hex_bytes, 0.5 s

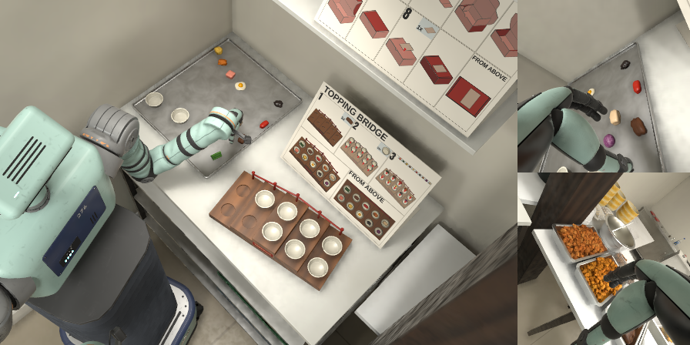R -175 1164 98, 0 100 0, 90 0 -43, 81, tips 13 -10 103, 18 89 104, 3 89 105. L -26 1342 858, 0 100 0, -25 0 -97, 63, tips 13 -1 104, 18 -77 106, 3 -77 106. Base. Camera 1448, 3 88 47, 100 -3 0

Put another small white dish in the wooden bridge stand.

8007FB8018008008000008008008008008008008008008003D37DC9997FB80D97E375800800800800800800800800800800800800
